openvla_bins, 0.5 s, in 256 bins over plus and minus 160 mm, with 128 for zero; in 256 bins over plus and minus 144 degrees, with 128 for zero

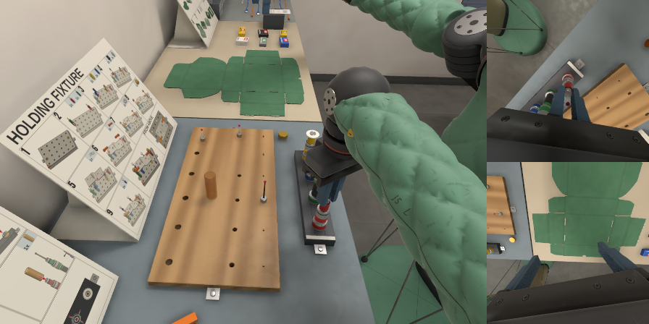R 52 -481 892, 0 74 67, -22 -65 72, 110. L 158 65 553, -1 74 67, -88 32 -36, 14. Base. Camera 516, 1 -74 -67

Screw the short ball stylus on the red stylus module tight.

128 128 128 128 128 128 255 127 128 127 128 121 121 66 128 128 128
